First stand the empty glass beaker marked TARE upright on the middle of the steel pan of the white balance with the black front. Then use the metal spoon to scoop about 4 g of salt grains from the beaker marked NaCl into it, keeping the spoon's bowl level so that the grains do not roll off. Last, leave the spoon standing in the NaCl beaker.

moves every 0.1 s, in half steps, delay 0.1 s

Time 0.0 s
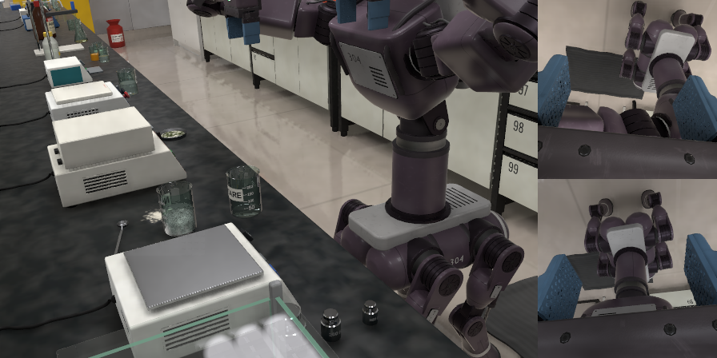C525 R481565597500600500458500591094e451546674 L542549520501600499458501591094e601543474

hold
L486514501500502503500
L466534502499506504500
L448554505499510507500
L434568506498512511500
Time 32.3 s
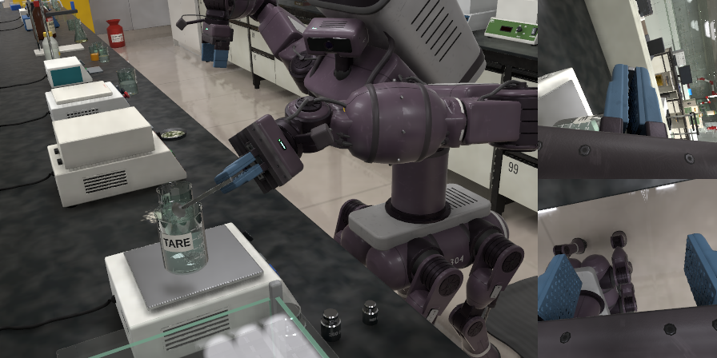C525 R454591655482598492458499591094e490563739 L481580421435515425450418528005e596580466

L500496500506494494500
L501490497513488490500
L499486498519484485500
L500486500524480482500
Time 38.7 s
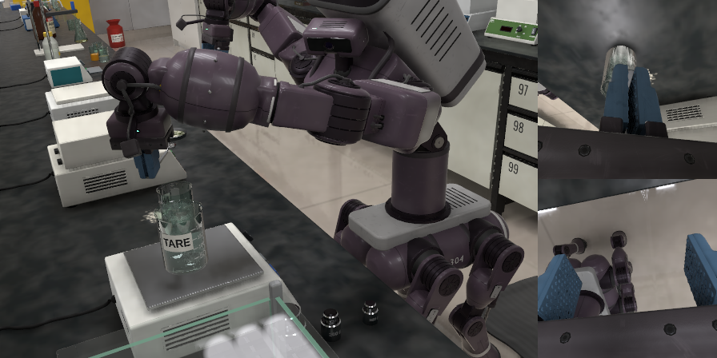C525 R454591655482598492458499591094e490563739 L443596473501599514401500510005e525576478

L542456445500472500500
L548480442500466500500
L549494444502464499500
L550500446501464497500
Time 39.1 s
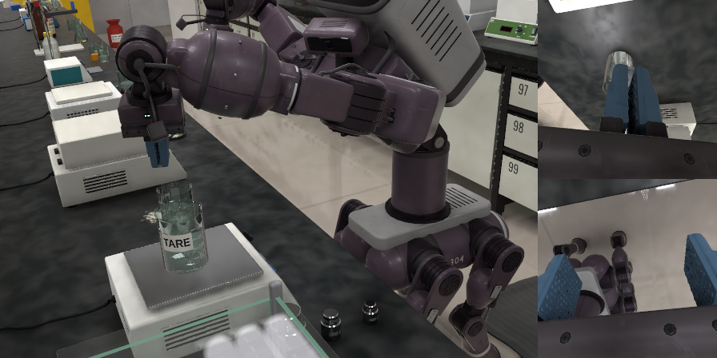C525 R454591655482598492458500591094e490563739 L454588459498599514401500485005e533572474

L551500448499464498500
L551500448500462500500
L550500446500462500500e550500483
L550500446500464500500e547500485
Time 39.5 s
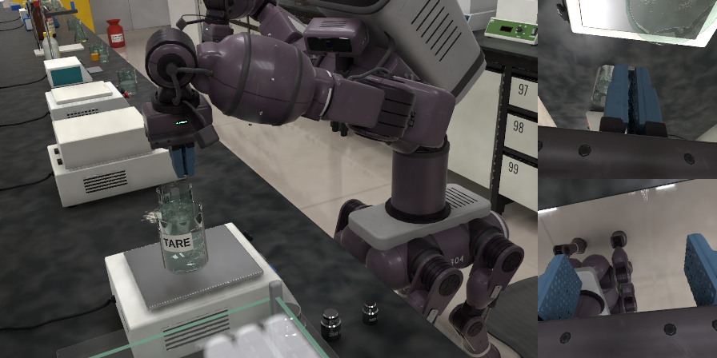C525 R454591655482598492458500591094e490563739 L464588449495599513408500461005e541573471

L551500448500464500500e545500486
L550502446500462500500
L550500446500464500500
L550500446500464500500
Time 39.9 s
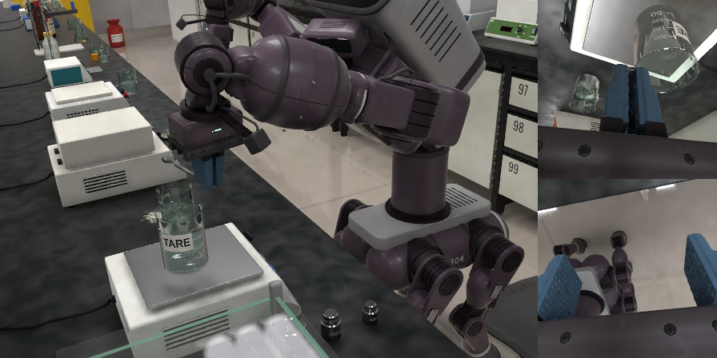C525 R454591655482598492458500591094e490563739 L476589436491599510424500435005e553573467

L547502445500466500500
L539508443500474500500
L530512444500484500500
L520514447496492500500
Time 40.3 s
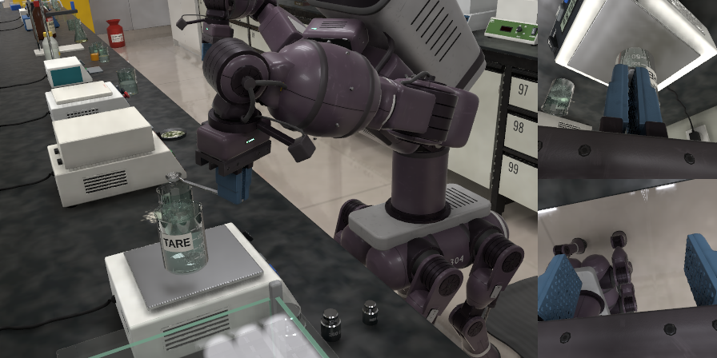C525 R454591655482598492458500591094e490563739 L485590424489599509439500421005e556574466

L511514455489498502500
L504504475478502506500
L501496490468504509500e548496491
L500492500465504511500
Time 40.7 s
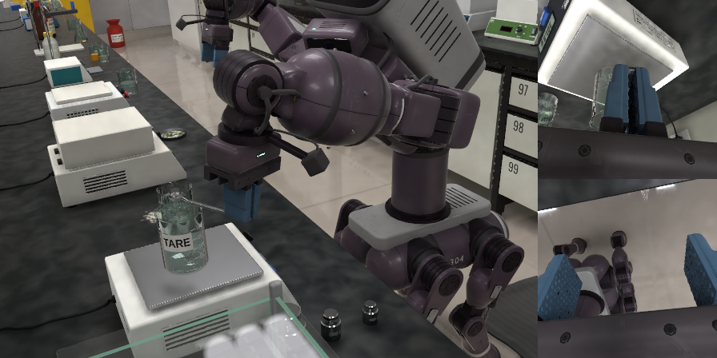C525 R454591655482598492458499591094e490563739 L486591418485599494439486422005e561575465

L498492501465504511500
L497494499464504509500
L497492499465504511500
L498490501467504510500
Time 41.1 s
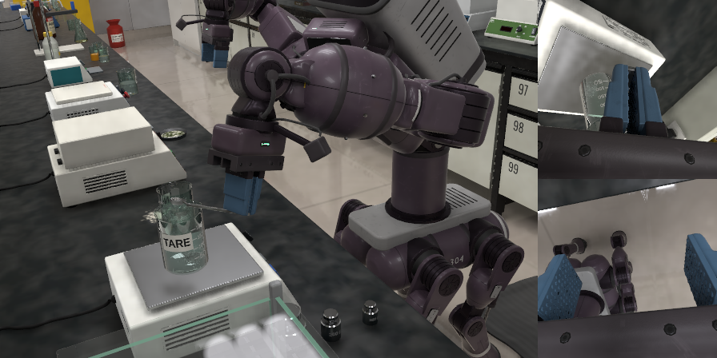C525 R454591655482598492458499591094e490563739 L486590418479593471438464430005e569575464

L498490501467506510500
L496492500467508510500
L497492499467510510500
L497490502465510511500
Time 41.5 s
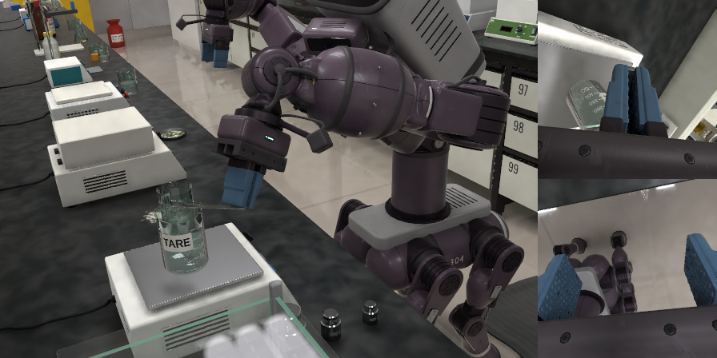C525 R454591655482598492458500591094e490563739 L485588418470581450438443445005e577576464

L497490502464510509500
L497492502466510508500
L497492502467510510500
L495490503467512510500
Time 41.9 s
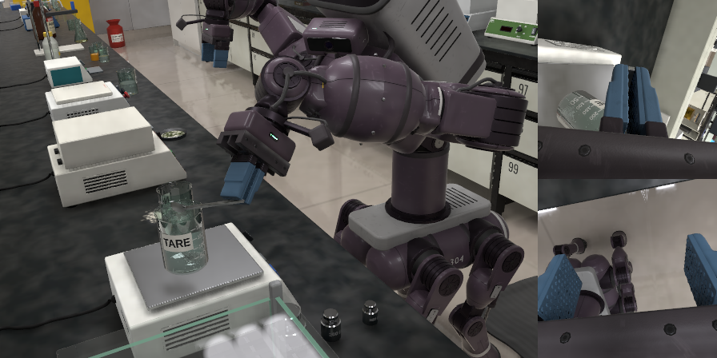C525 R454591655482598492458500591094e490563739 L484586418460563433439427468005e584578464

L495490503467514507500
L493490504467514507500
L495488503467516507500
L495488503467516507500
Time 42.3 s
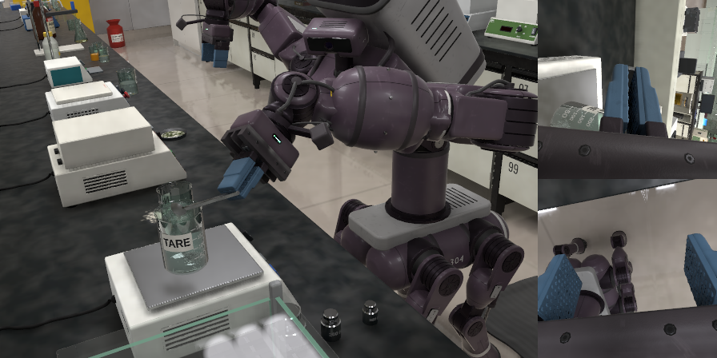C525 R454591655482598492458500591094e490563739 L483584419449542425442419493005e590579465

L495488503468516509500
L493492504472516507500
L495492503475514505500
L498494504480510505500
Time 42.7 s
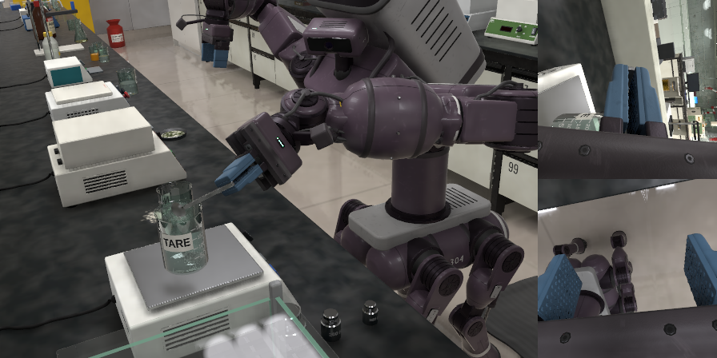C525 R454591655482598492458500591094e490563739 L482581420439522424447417519005e595580466

L498494504486506504500
hold
hold
hold
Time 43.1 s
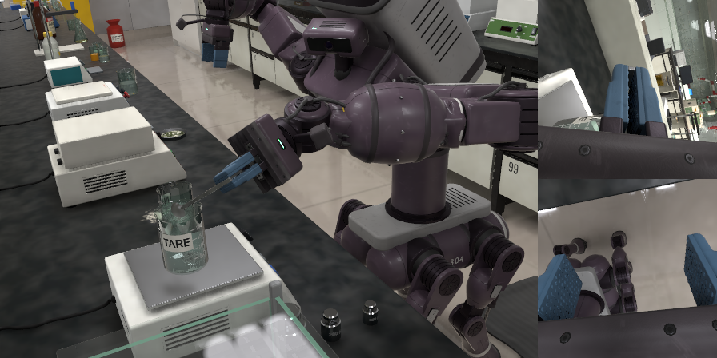C525 R454591655482598492458499591094e490563739 L481580421435515425449418528005e596580466

hold
hold
hold
L499492498507494496500
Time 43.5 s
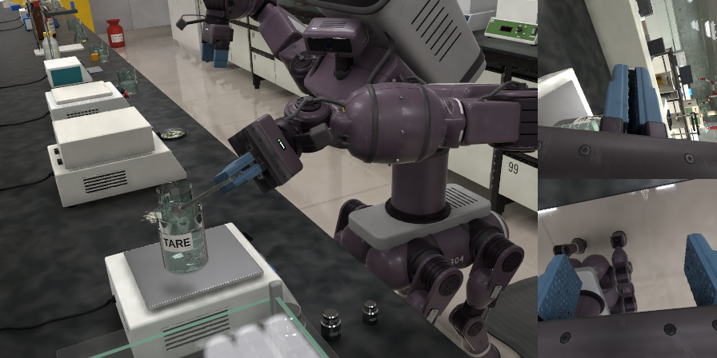C525 R454591655482598492458499591094e490563739 L481580421435515425449418528005e596580466

L501482497515488489500
L500474500519482485500
L501470502522480483500
L501470502526478481500
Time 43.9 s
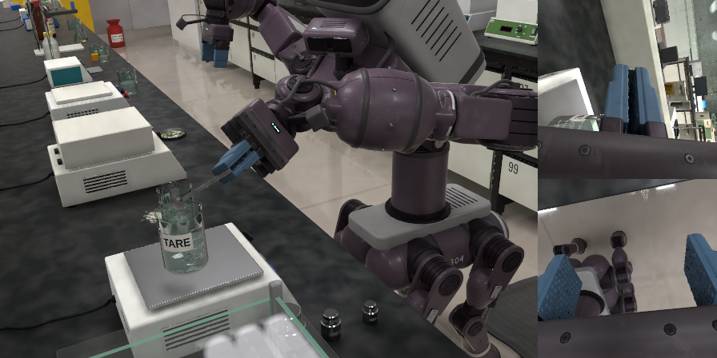C525 R454591655482598492458499591094e490563739 L481576420445528422440421513005e592579465

L501472506526480481500
L505490536524494482500
L508510569523508484500
L511526591520518486500
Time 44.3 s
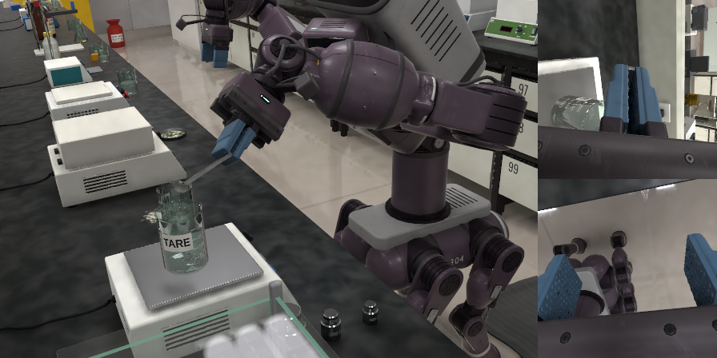C525 R454591655482598492458499591094e490563739 L482573428457552426429430493005e584577464

L511536602517526490500
L513544606516530491500
L514542608518530492500
L514542608518530492500
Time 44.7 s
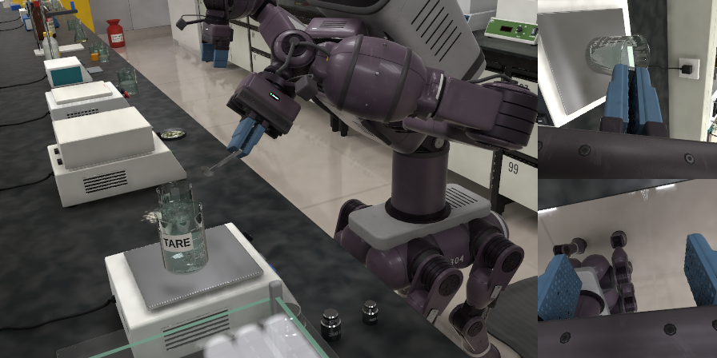C525 R454591655482598492458499591094e490563739 L485580448449562441423436499005e589578465

L514542608517530490500
L513540599516526491500
L511534586515524494500
L507526565511518496500
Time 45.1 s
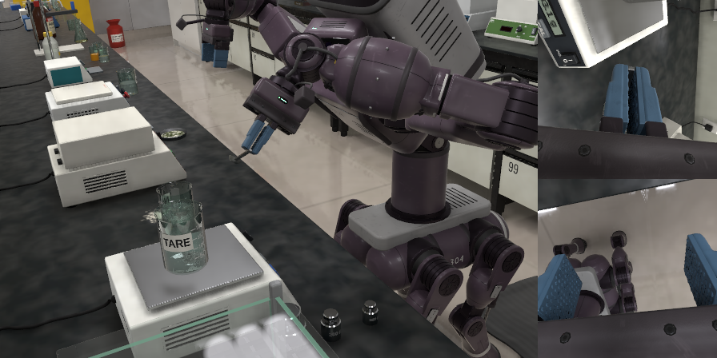C525 R454591655482598492458500591094e490563739 L487589470443572460420441508005e593578466

L507518544508512498500
L502510524
L500504507502502499500
hold
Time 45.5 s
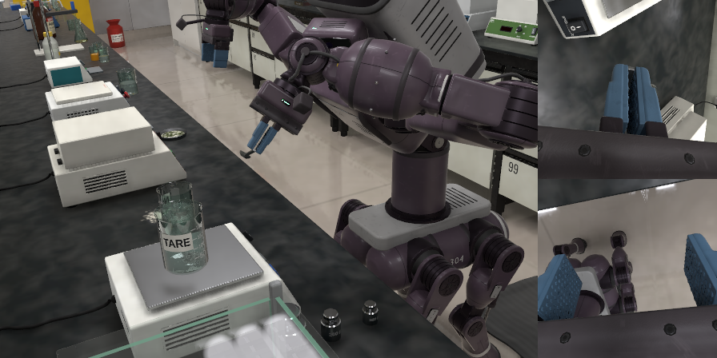C525 R454591655482598492458499591094e490563739 L488592478442574468420442511005e595578466

hold
hold
hold
hold
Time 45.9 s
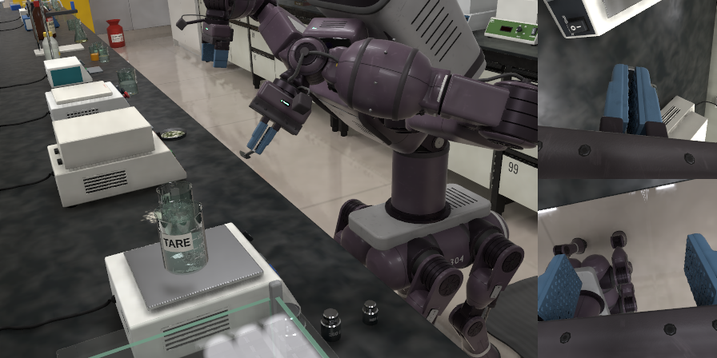C525 R454591655482598492458499591094e490563739 L488592478442575468419442511005e594578466

L479498508493498492500
L456498516485496486500
L434500522478494478500
L426498524476494475500
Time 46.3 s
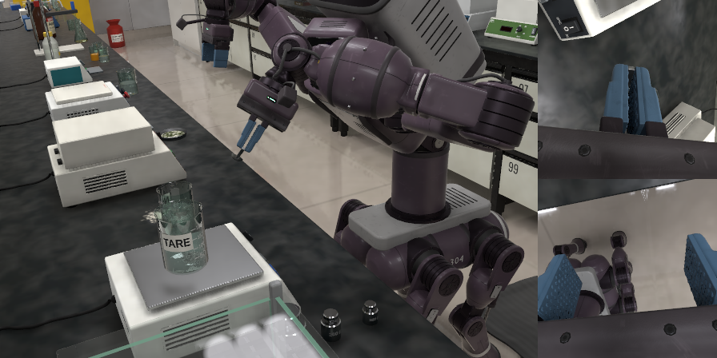C525 R454591655482598492458499591094e490563739 L482592480448576461415449513005e586577465

L423494526473492474500
L423494526473492474500
L423494526473492474500e367482533
L424494528473492474500
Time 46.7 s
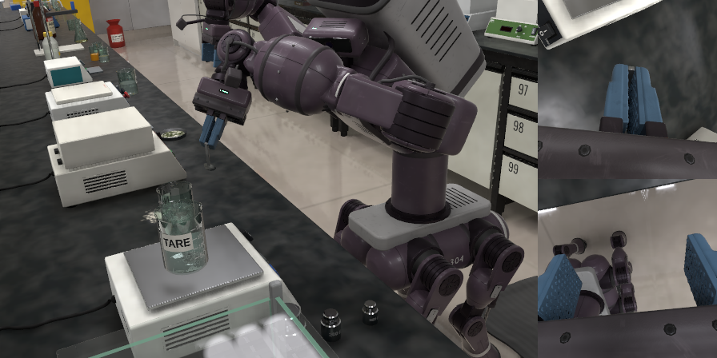C525 R454591655482598492458499591094e490563739 L465591485466576444406470516005e555576466

L424492528473492474500
L424496528473492474500e394478557
L434508529471494478500e410468561
L448518530469496483500e430474554
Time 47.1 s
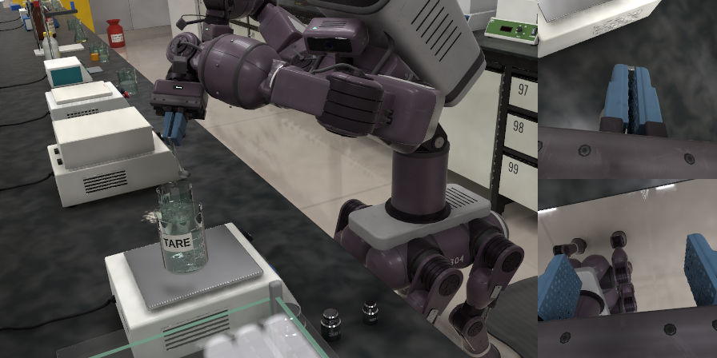C525 R454591655482598492458499591094e490563739 L449590491485568428401493514005e529572476

L471542530470496492500e450492538
L491562528470498501500e468496525
L501562522474500503500e481498515
L504550519483502503500e485498513
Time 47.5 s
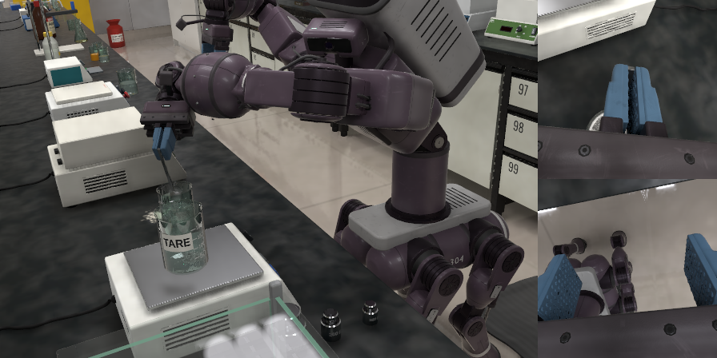C525 R454591655482598492458499591094e490563739 L443600497490550414401500512005e518569485

L502544511491500501500e485504511
L500540504
L499532498509500499500
L500520496518500499500
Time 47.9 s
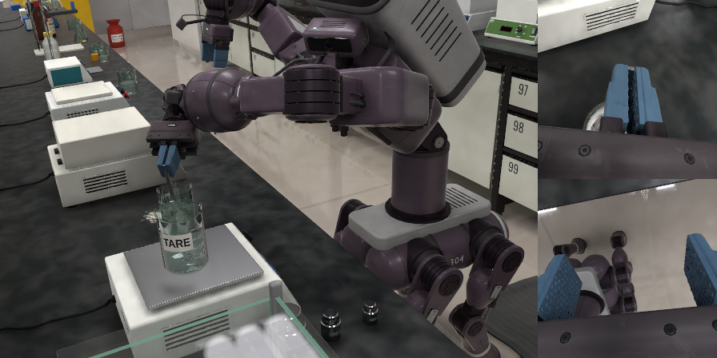C525 R454591655482598492458500591094e490563739 L444610499489546412401501513005e514570487

L501512490528500496500
L499508487534500494500
L496496477537500497500
L496486470539500496500
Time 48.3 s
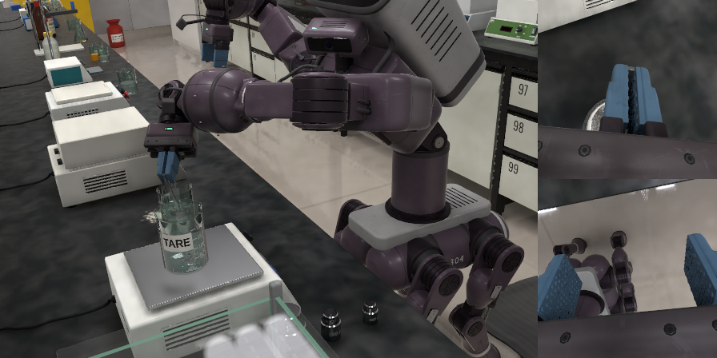C525 R454591655482598492458500591094e490563739 L443612497491564423401501512005e517572484

L497486467538502494500
L495494468536502495500e525500483
L495502471537500497500
L497506474539500496500
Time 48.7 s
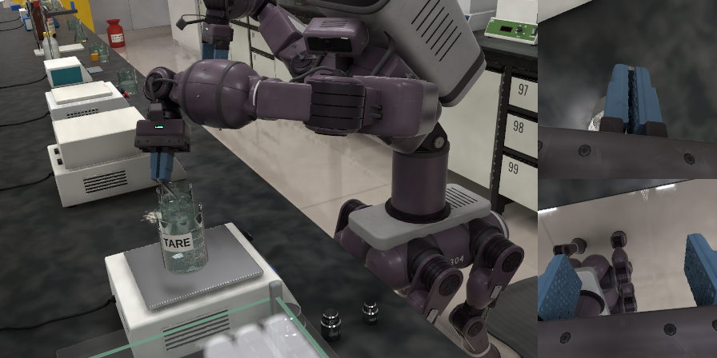C525 R454591655482598492458500591094e490563739 L442610490493583445401500513005e523573480

L498512476538500494500
L496514477536500495500
L496518481536500495500
L498518485537500497500
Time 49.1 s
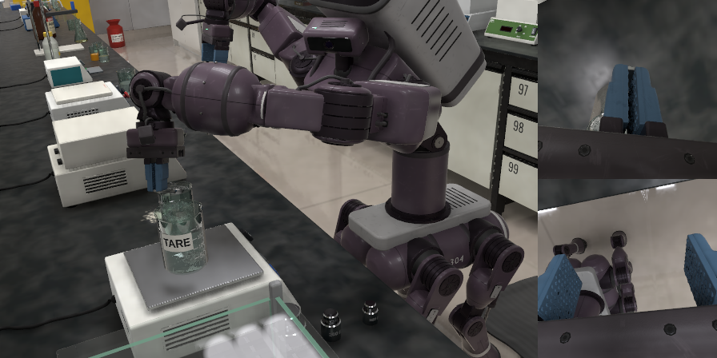C525 R454591655482598492458500591094e490562739 L442612485497595471401500513005e526576477

L499520487536500495500
L497518488536500495500
L498512492535500496500e496512498
L499508494530500496500
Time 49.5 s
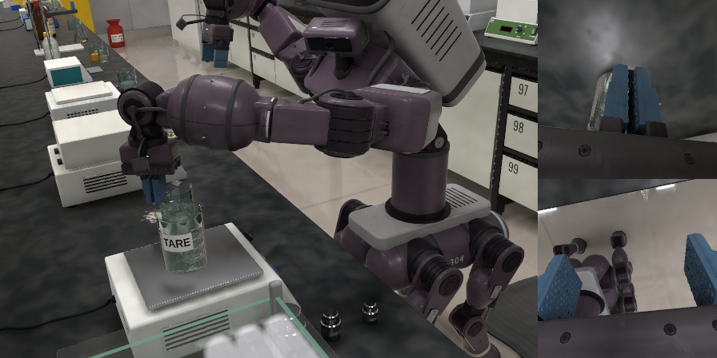C525 R454591655482598492458500591094e490563739 L442617482500600501401500512005e526581475

L500502496521500497500
L501502497515500498500
hold
L500502500502500499500
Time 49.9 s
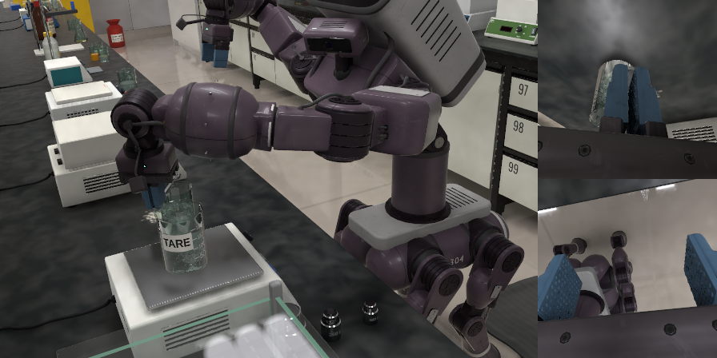C525 R454591655482598492458499591094e490563739 L442617481502599513401500512005e526583475

hold
hold
hold
L501472490
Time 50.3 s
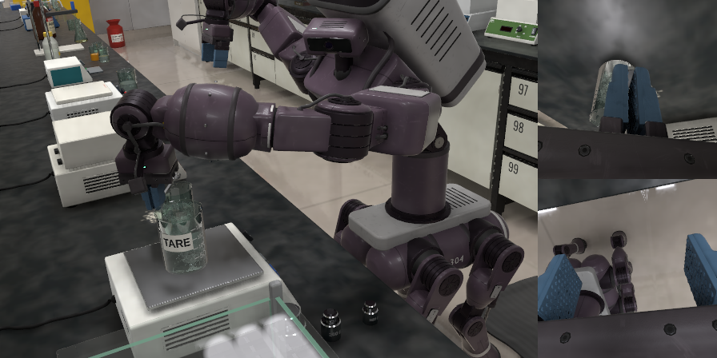C525 R454591655482598492458499591094e490563739 L441617481502599513401500513005e526583475

L502444480
L506424474
L505420469
L510420464500496500500e492462514
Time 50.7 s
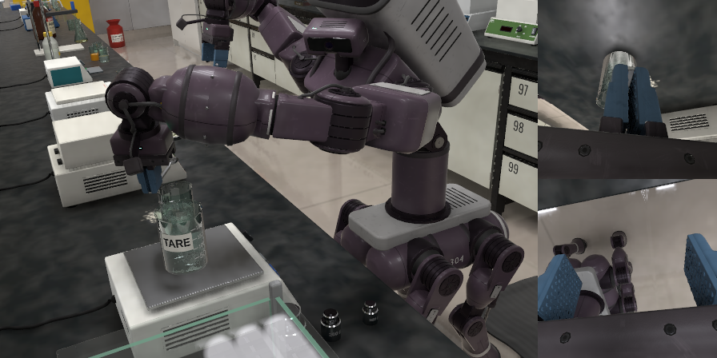C525 R454591655482598492458499591094e490563739 L442605477502599513401500512005e525579476

L516426460500490500500e502462511
L529438451500482500500
L540458445500472500500
L546480443500466500500
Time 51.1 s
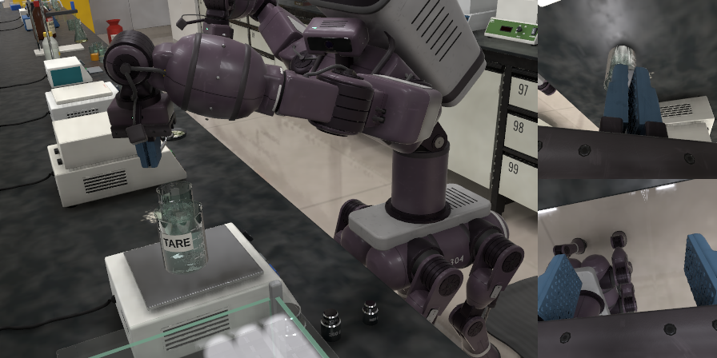C525 R454591655482598492458500591094e490563739 L447590467500599514400500502005e526572478

L549494444500464500500
L551498445500464500500
L551500448502462499500
L551502448502462499500e551500480
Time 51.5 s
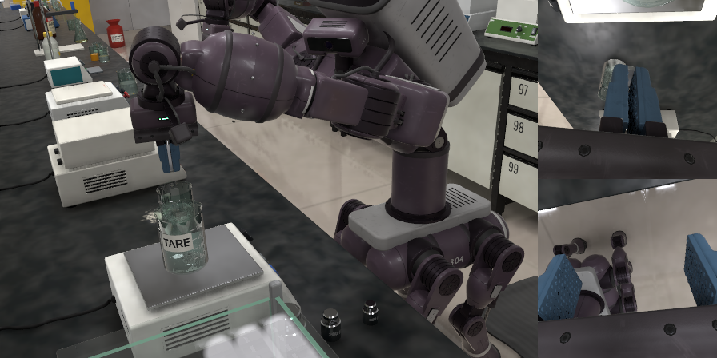C525 R454591655482598492458500591094e490563739 L459588454496599513404500471005e538573472

L550500446499464498500e547494485
L550498446500464500500
L551498448500464500500
L550504446500462500500
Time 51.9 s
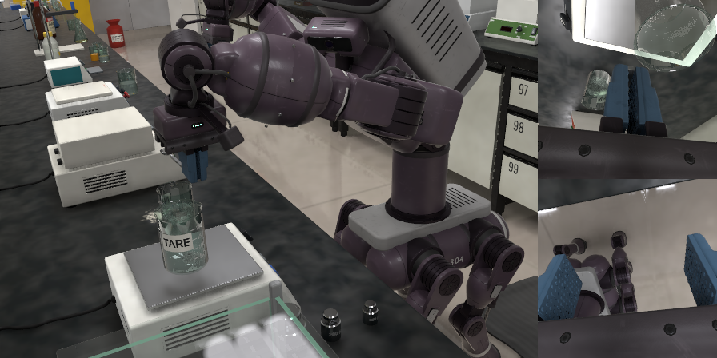C525 R454591655482598492458500591094e490562739 L470588442493599512416500446005e548572468

L548504447500462500500
L551500448500464500500
L550498446500468500500
L540506442500474500500
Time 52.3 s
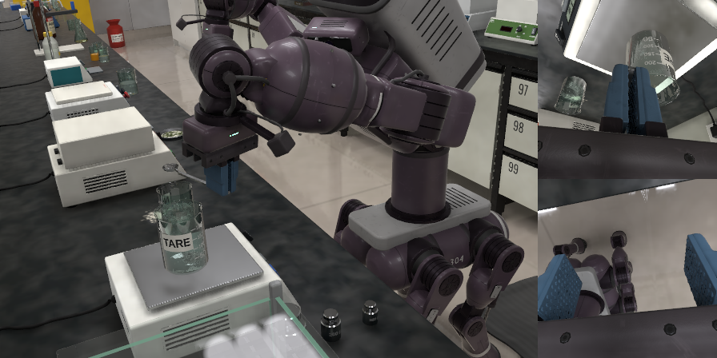C525 R454591655482598492458500591094e490562739 L480589432490599510431500427005e554573467

L528514440499484498500
L519516445496492500500
L512512456489498504500
L506504474478502506500
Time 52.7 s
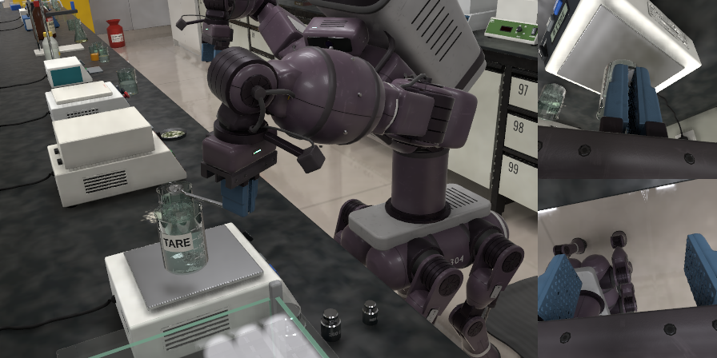C525 R454591655482598492458500591094e490562739 L486591420489599506440498420005e555575466

L499496491470504508500
L498492501465504511500
L498492501465504511500
L498492501464504509500
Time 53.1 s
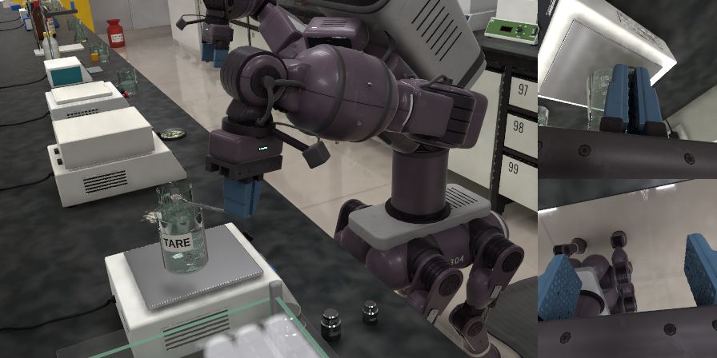C525 R454591655482598492458500591094e490562739 L486591418482597484438476425005e563575465

L497492499464504509500
L497492499465504511500
L498492501467506510500
L498490501467508510500
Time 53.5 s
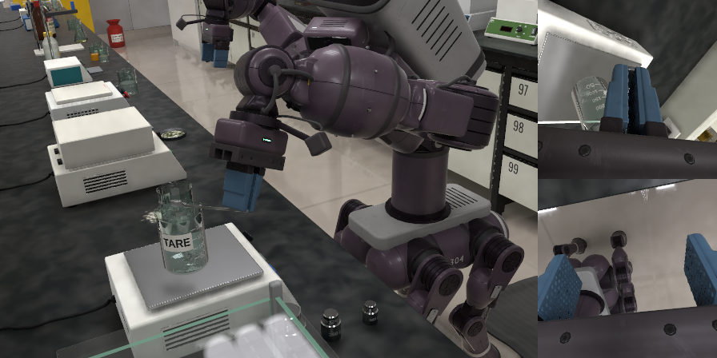C525 R454591655482598492458499591094e490562739 L485589418474586457438450439005e575577464

L496490500467510510500
L496492500467510510500
L497492502466510508500
L497490502464510509500
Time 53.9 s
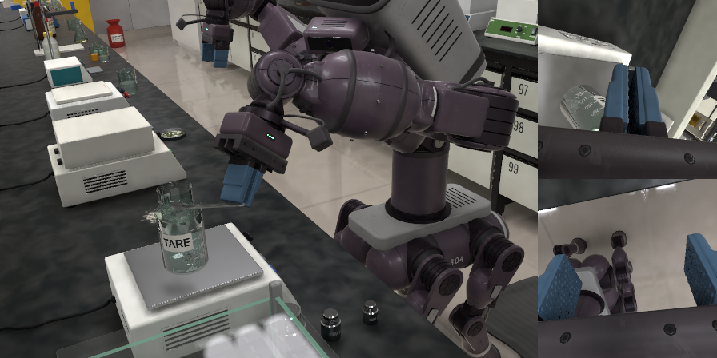C525 R454591655482598492458500591094e490562739 L484587418464570439438433459005e582578464

L497490502465510511500
L497492502467512510500
L495490503467514507500
L493490504467516507500
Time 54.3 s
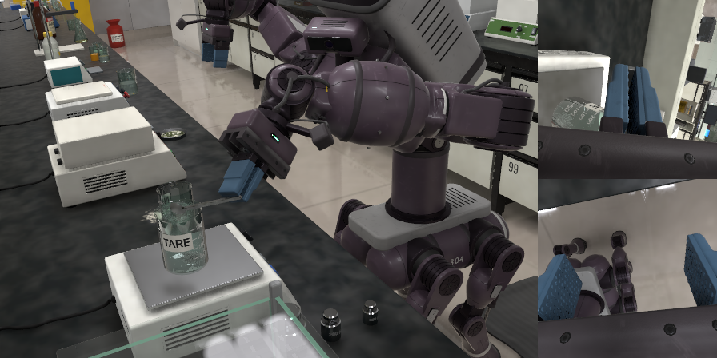C525 R454591655482598492458500591094e490562739 L483584419454550427441421484005e588579465

L493488504468516509500
L495488503467516507500
L495488503467516507500
L493490504472516507500e517508502
